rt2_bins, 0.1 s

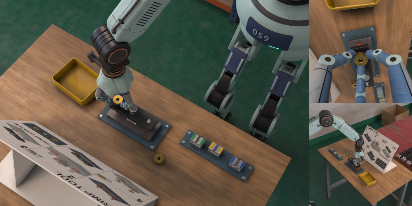R 506 -249 81, 0 0 -100, -74 67 0, 22, tips 0 -18 147, 17 10 146, -17 11 146. Base. Camera 996 180 1191, -42 -26 -87, -54 84 1

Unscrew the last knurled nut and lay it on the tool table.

0 127 128 131 128 128 128 241 128 128 128 128 128 128 128 128 128 128 128 128
